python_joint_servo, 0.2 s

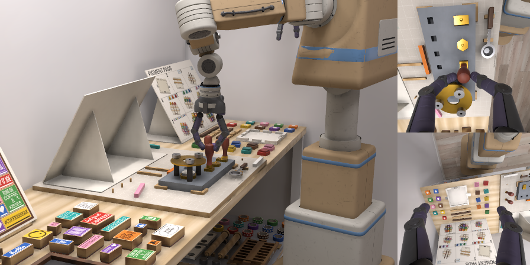R joints 131 30 -93 124 -84 40 96, 287 -195 401, 0 0 -100, 0 100 0, 126, tips 0 -74 146, 0 74 147. L joints 84 57 -109 124 -71 -16 166, 274 333 112, 0 -1 -100, -98 -19 0, 25, tips 0 21 146, 0 -21 147. Torso joints 601. Base. Camera -598 1701 540, 54 -81 -23, -83 -56 1
right.servo_j([2.295, 0.518, -1.616, 2.166, -1.468, 0.690, 1.672])
right.gripper.move(0.126)
right.move_thumb(0.000, -0.074, 0.146)
right.move_index(0.000, 0.074, 0.147)
left.servo_j([1.462, 0.988, -1.896, 2.164, -1.243, -0.285, 2.895])
left.gripper.move(0.025)
left.move_thumb(0.000, 0.021, 0.146)
left.move_index(0.000, -0.021, 0.147)
torso.move(0.601)
base.move(0.000, 0.000, 0.000)

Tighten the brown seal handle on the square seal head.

left.servo_j([1.461, 0.987, -1.897, 2.165, -1.243, -0.287, 2.895])
left.gripper.move(0.009)
left.move_thumb(0.000, 0.016, 0.145)
left.move_index(0.000, -0.014, 0.145)
